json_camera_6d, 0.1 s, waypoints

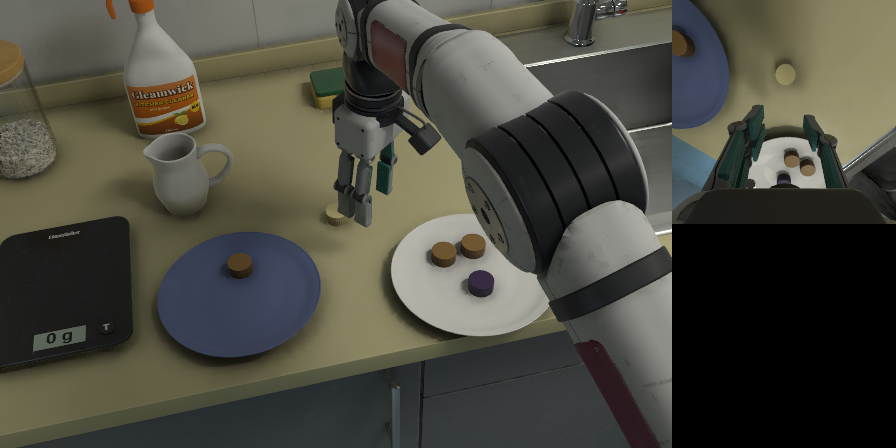R 42 -37 980, 1 69 72, 61 -58 54, 50. Camera 739, -6 -71 -70
{"arm": {"position": [0.042, -0.037, 0.980], "rotation": [-0.791, -0.439, 0.427, 0.612, -0.575, 0.542], "gripper": 0.050}}

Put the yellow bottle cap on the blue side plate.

{"arm": {"position": [0.013, -0.052, 0.998], "rotation": [-0.790, -0.460, 0.405, 0.613, -0.575, 0.542], "gripper": 0.050}}
